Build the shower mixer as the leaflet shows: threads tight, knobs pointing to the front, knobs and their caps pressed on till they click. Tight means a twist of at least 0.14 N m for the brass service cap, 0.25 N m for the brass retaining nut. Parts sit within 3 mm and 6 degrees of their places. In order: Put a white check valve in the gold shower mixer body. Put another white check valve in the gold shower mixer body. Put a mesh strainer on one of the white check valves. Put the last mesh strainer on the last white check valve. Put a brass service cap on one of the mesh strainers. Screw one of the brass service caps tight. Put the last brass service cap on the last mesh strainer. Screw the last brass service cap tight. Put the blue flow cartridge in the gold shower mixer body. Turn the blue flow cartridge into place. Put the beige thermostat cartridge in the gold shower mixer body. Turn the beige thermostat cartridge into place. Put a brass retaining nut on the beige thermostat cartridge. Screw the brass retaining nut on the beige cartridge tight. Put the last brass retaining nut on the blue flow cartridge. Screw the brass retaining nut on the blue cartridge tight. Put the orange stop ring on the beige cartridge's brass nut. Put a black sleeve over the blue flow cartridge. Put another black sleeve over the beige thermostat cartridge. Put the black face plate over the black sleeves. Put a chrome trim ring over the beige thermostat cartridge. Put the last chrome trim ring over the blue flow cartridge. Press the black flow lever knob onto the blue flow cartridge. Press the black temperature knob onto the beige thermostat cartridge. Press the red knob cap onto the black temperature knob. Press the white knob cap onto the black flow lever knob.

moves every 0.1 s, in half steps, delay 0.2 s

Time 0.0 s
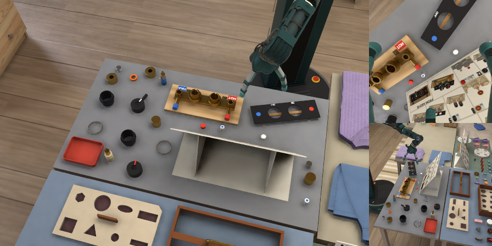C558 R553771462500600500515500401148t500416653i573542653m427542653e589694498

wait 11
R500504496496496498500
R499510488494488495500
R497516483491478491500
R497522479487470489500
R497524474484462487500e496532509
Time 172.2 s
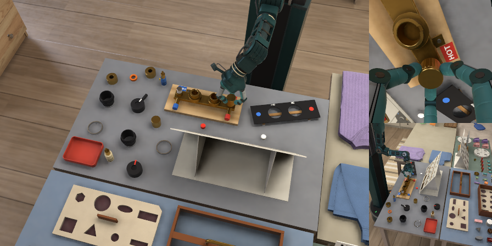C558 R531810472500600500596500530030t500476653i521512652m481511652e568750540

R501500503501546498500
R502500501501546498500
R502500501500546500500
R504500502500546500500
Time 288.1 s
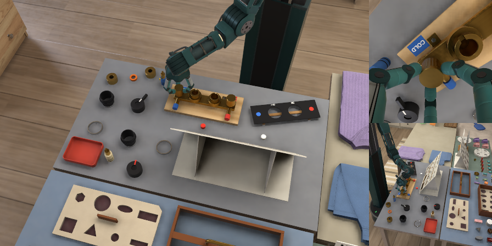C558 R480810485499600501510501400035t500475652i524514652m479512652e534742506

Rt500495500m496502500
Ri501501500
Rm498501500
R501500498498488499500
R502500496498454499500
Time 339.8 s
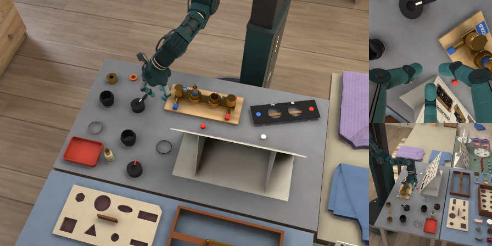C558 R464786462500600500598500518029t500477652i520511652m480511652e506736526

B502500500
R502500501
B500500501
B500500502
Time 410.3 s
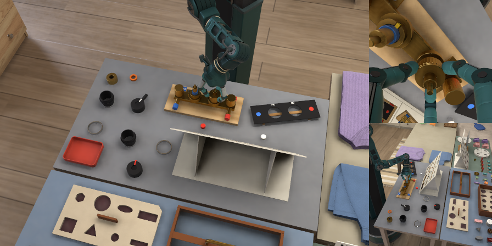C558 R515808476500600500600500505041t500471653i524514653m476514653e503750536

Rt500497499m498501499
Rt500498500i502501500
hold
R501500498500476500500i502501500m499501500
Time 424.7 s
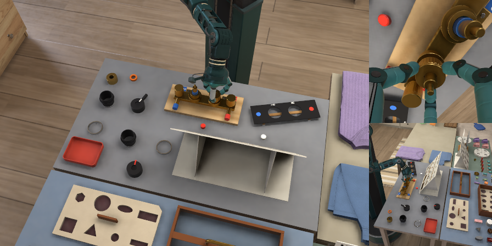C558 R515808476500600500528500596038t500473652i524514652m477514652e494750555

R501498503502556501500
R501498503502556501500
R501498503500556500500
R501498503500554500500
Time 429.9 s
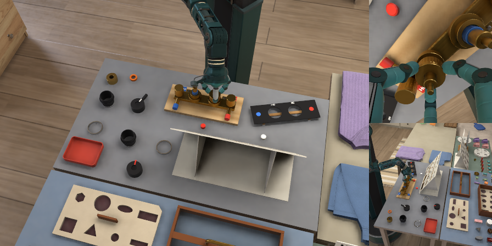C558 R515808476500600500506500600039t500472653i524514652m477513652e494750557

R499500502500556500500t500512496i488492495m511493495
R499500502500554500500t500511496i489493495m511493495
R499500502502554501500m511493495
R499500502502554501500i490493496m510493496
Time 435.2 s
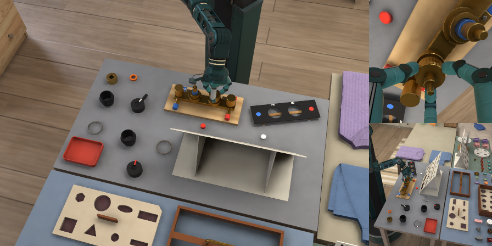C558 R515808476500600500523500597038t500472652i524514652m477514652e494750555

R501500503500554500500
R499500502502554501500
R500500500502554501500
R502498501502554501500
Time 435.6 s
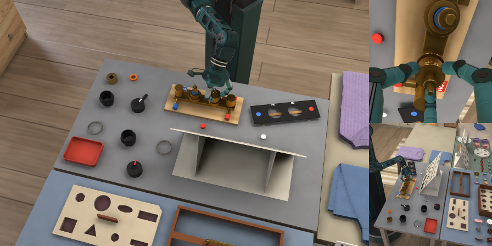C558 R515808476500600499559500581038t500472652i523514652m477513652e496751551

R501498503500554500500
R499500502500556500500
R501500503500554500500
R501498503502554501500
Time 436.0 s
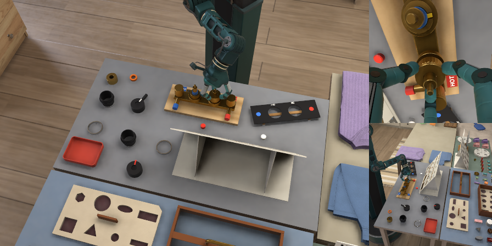C558 R515808476500600499585500552038t500472652i523513652m477514652e499751545

R501498503503554499500
R499500502501550498500i485492493
R501500503500532500500
R501498503
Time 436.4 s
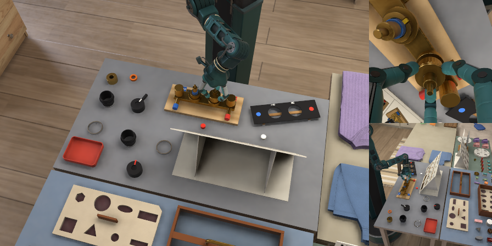C558 R515808476500600500599500516038t500472652i523513652m477514652e502750539

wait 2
Rt500507498i492496497m508495497
Rt500499500i499500500m501500500
Ri501500500m499500500
Rt500499500i501501500m499501500
Rt500498500i502501500m499501500
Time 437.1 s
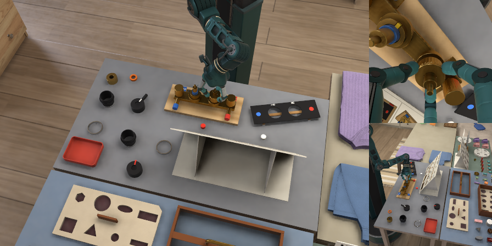C558 R515808476500600500600500506040t500472652i524514652m476514652e503750536

Rt500498500i503501500m498501500
Rt500498500
hold
Ri501501500
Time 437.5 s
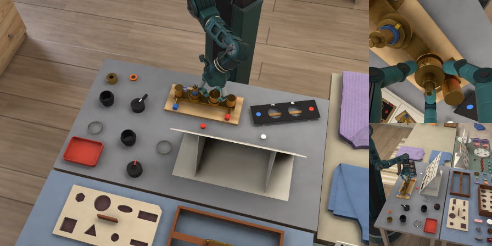C558 R515808477500600500600500506045t500469652i526515652m473515653e503750536

Ri501501500m499501500
R500500500500478500500t500499500
R500500500500436500500
R500500500500404500500
R499500502500392500500
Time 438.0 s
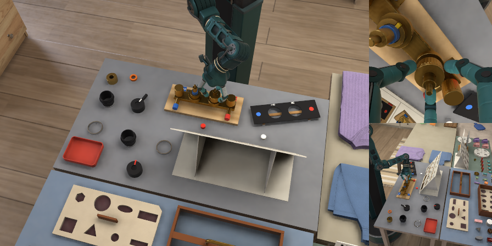C558 R515808476500600500599500512048t500468652i528516652m472516653e502750537

R499500502500390500500i501500500
R500500500498390499500
R498500499498392499500
R498500499499396497500
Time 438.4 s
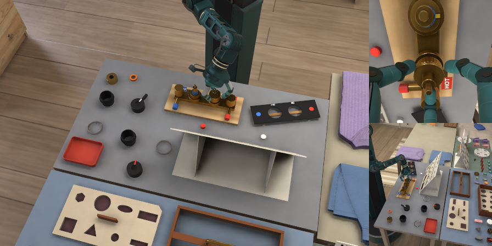C558 R515808477500600501566499575049t500467652i528516652m472516653e497751548

R501498498496414498500
R501498498496452498500
hold
hold
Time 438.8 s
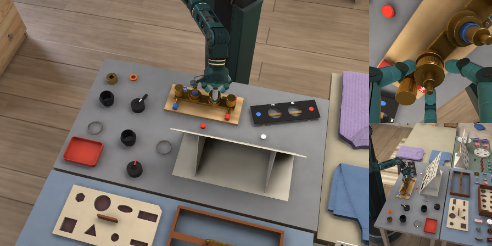C558 R515808476500600500501500600050t500467652i529517652m472516653e494750556

Rt500504500i496498500m504497500
Rt500505500m505497500
Rt500505500i496498500
Rt500501500i496498500m505497500
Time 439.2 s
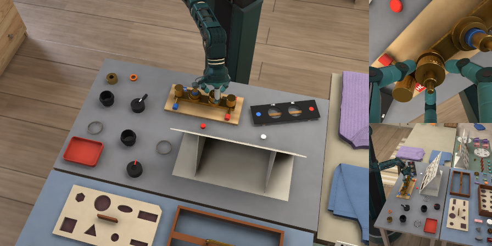C558 R515808476500600500494500600048t500468652i528516652m472516653e494750557

R500500500500508500500t500499500i499500500m505497500
R500500500500528500500t500503499i498499499m503498499
R500500500500546500500t500509497i492495497m508495496
R499500497500554500500t500512496i488493495m512493494
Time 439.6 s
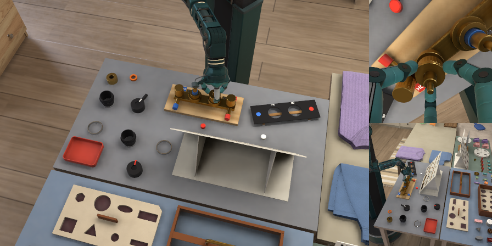C558 R515808476500600500496500600041t500470653i525515653m476514653e494750557

R498500499500556500500t500512496i487492495
R500500500502554501500t500512496i486492494m514492493
R500500500502554501500t500510497i489493496m511493495
R498498499500554500500i490493496m511493495
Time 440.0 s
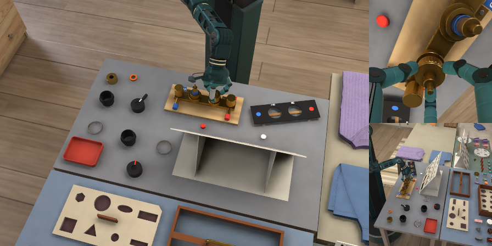C558 R515808476501600500531500595039t500471652i524514652m477513653e494750554

R497498501500554500500i490493496m511493495
R499500502500554500500i490493496
R499500502502554501500t500511496i488492495m513492494
R499500502502554501500t500510497i490493496m512493495
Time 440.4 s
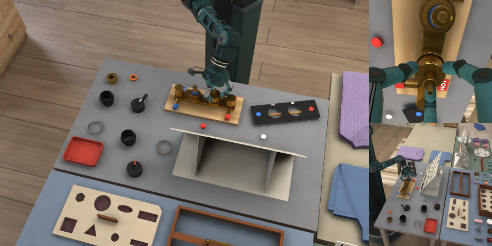C558 R515808476501600500565500576039t500471652i524514652m477513652e496751549

R499500502502556501500i490493496
R499498502502554501500t500511496i488492495m513491494
R499498502500554500500t500510497i490493496m512492495
R499500502500554500500i490493496m512492495
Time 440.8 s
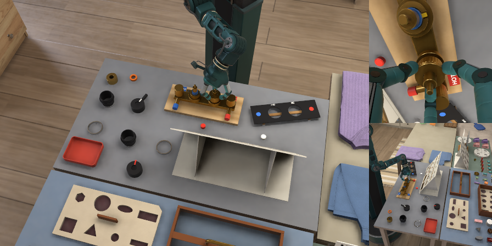C558 R515808476500600500589500545039t500471653i524514652m477513652e500751543

R499500502500546500500t500512496i489492495m513491494
R499498502503526499500t500510497i490493496m512492495
Rt500511496i489493495m512491494
Rt500512495i488492494m514490493
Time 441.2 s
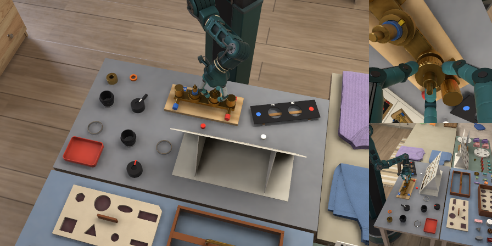C558 R515808476500600499600500510039t500471653i524514652m477513653e503750537

Rt500513495i486491493m516489492
Rt500508498i491494497m510493496
Rt500501500i499499500m502499500
Rt500499500i501500500m499500500
Rt500498500i501501500m499501500
R499500502t500498500i502501500m499501500
Rt500497500i503501500m498501500
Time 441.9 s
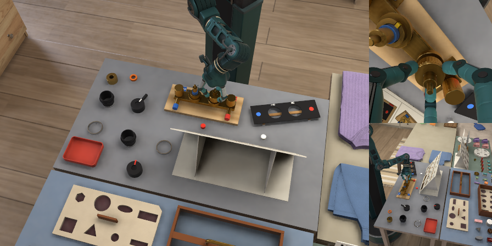C558 R515808476500600500600500506041t500470653i525514653m476514653e503750536

Rm498501499
Ri502501500m498501499
R500500500
Rm498501500
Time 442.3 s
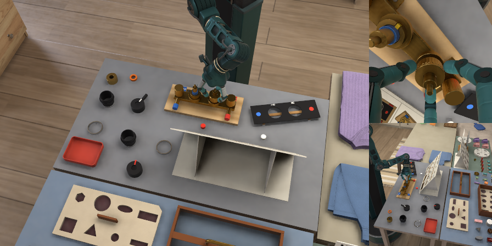C558 R515808476500600500600500506047t500467653i527516652m473516653e503750536

R500500500500484500500
R500500500498444499500
R500500500498408499500
R499500502500392500500i501500500
R499500502500390500500
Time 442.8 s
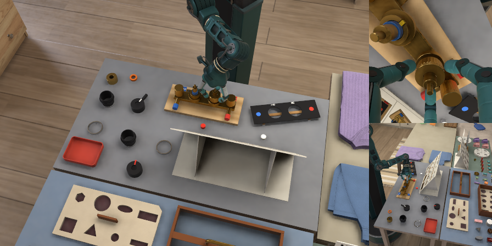C558 R515808476501600500597499523049t500467653i528516653m471517652e502750539

R498500499498392499500
R498500499498392499500
R500500500498396499500
R501498498496408498500
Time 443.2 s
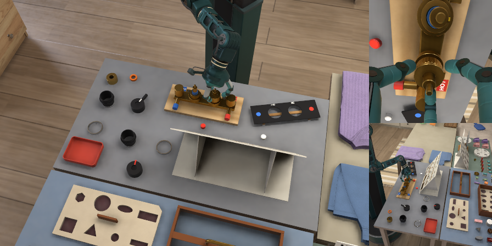C558 R515808477500600501554499584050t500467653i528516653m471517652e496751550

R501498498496444498500
hold
hold
Rt500504500i497498500m503498500
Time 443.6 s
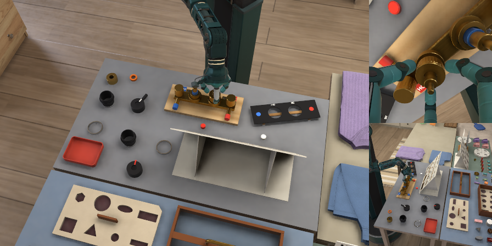C558 R515808476500600500495500600050t500467653i529516653m471517652e494750557

Rt500506500i495497500m504498500
Rt500506500m504497500
Rt500506500i495497500m504497500
R499500502500504500500t500501499i500500499m504498500
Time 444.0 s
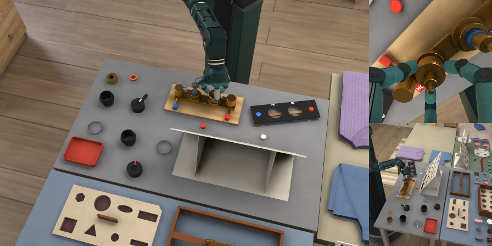C558 R515808476500600500494500600043t500471653i526515653m474515652e494750557

R499500502500524500500t500503499i498499499m501499500
R499502502500544500500t500508497i491495497m507496497
R500500500500554500500t500514495i486492494m512493494
R500500500502554501500t500513496i487492495
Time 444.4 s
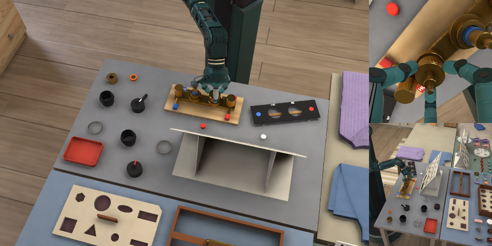C558 R515808476500600500505500600041t500471653i525515653m476514653e494750557

R500498500502554501500i488493495m511494495
R500498500500554500500
R502498501500554500500
R501498503500554500500
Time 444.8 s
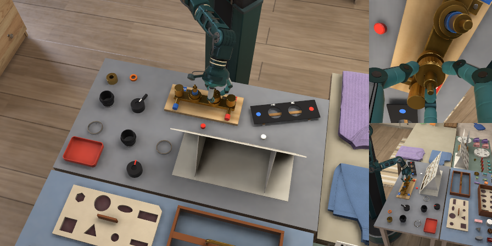C558 R515808476500600500543500590039t500472653i524514652m476514652e495751553

R499498502500556500500
R499498502500556500500t500513495i487492495m513492495
R501500503502554501500t500511496i488493496m511493496
R501500503502554501500
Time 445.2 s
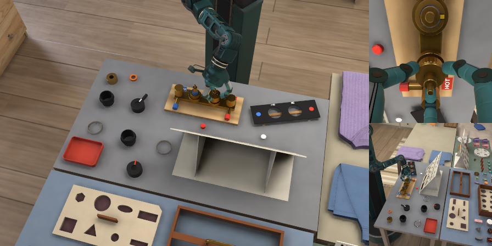C558 R515808476500600499574500567039t500472653i524514652m476514652e497751548

R499498502501554498500
R499500502501554498500t500513495i487492494m513492494
R500500500502554501500t500511496i489493495m512493495
R502500501502550501500t500511496i489493495
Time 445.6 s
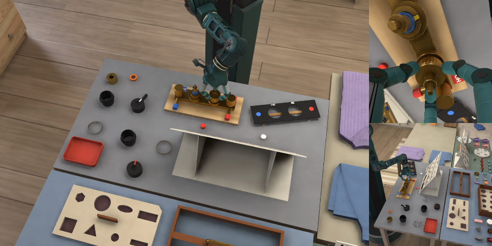C558 R515808476501600499594500534039t500472653i524514653m476514652e500751542

R499500502500530500500i489493495
hold
hold
Rt500508497i492495497m508495497
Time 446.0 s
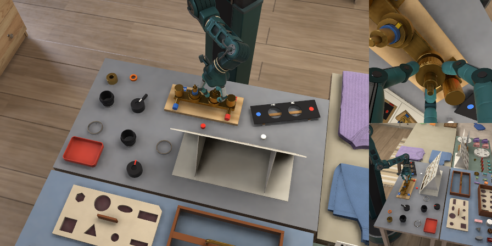C558 R515808476500600499600500506039t500473653i524514652m476514652e503750537

Rt500502499i498499499m502498499
Rt500499500i501500500m499500500
Rt500499500i501501500m499501500
Rt500498500i502501500m499501500
Rt500498500i502501500m498501500
Rt500496500i503502500m497502500
hold
Rm499501500
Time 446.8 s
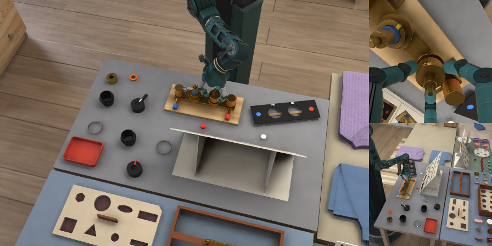C558 R515808476500600500600500506045t500470653i526515653m473516653e503750537

hold
R503498499500490500500
R502500501500452500500
R502500501500414500500
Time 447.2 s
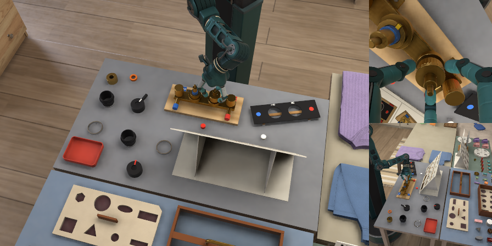C558 R515808476500600500600500507050t500467653i528516653m471517653e503750537

R499500502500394500500
R497498501500392500500
R497500501500392500500
R500500500498392499500
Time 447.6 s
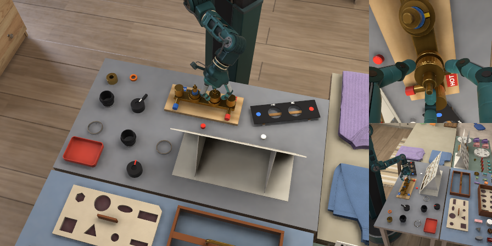C558 R515808476500600501578500562050t500467653i528516653m471517653e499751544

R500500500498394499500
R500500500498402499500
R500500500496436498500
R499498497
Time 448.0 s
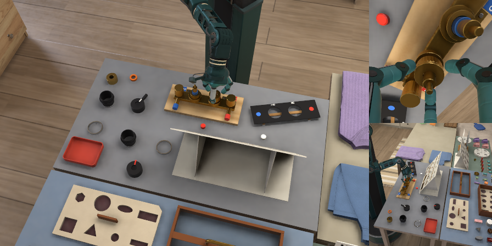C558 R515808477499600501513499599050t500467653i528516653m471517653e494750554

hold
Rt500504500i498499500m502499500
Rt500506500i495497500m505497500
Rt500506500
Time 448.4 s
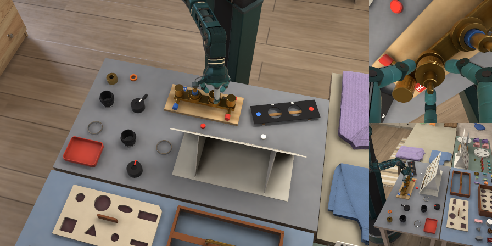C558 R515808476500600499494501600050t500467653i528516653m471517653e494750557

Rt500506500i495497500m505497500
R499500502500502500500t500501500i500500499m505497500
R501500503502518501500t500505498i496498498m504498498
R501502503502540501500t500510496i489494496m510494496
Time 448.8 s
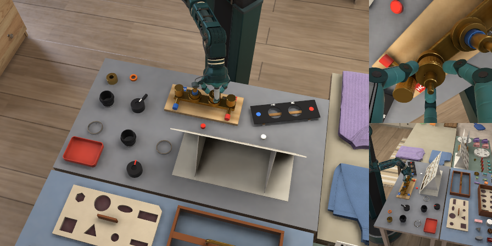C558 R515808476500600499494501600041t500471654i525515653m475514653e494750557

R500502500500552500500t500513495i487492495m512493494
R500500500500556500500t500514495i485491494m513493494
R500500500500556500500t500515494i485491493m514492493
R499500502500554500500
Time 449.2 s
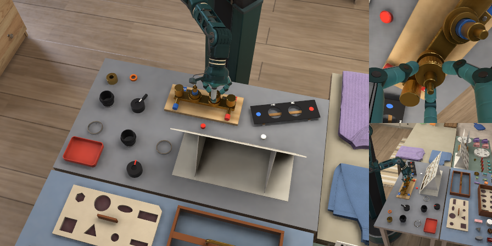C558 R515808476500600500522500598039t500472653i524514652m477513652e494750555

R499500502500554500500t500512496i487492495m512493495
R500498500502554501500i488492495
R500498500502554501500t500511496i489493496m511493496
R499500502500554500500t500513496i487492495m513492495
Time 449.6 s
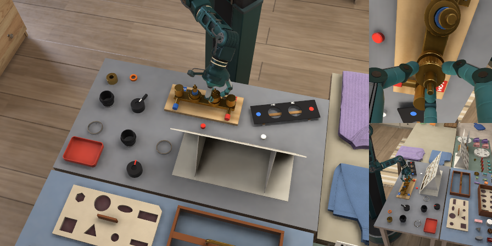C558 R515808476500600499558500582039t500472653i524514652m477514652e495751551

R499500502500556500500t500514495i485491494m515491494
R499500502500556500500t500516494i484490493m516490492
R500500500501556498500i484490493m517490492
R500500500503554499500i484490493
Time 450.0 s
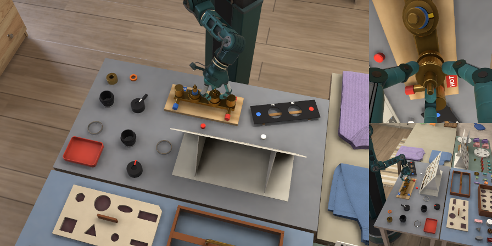C558 R515808476500600500585500553039t500472653i524514652m476514653e498751545

R500500500500482500500i484490493
hold
hold
hold
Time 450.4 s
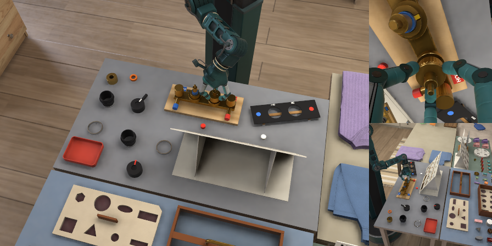C558 R515808476500600500589500546039t500472653i524514652m476514652e500751541

hold
Rt500517493i481488491m519488490
Rt500514495i485490494m515491493
Ri485490493m515491493
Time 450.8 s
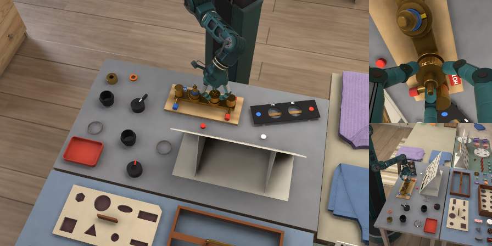C558 R515808476500600499588500547039t500472653i524514652m476514652e499751543

Ri485490493m515490493
Ri485490493m516490493
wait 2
R499498502500504500500
R499498502500510500500
R500500500500512500500t500515494i484490493m517490492
R502500501500512500500t500517493i482488491m519488490
R501498503500508500500t500519492i479487490m521487489
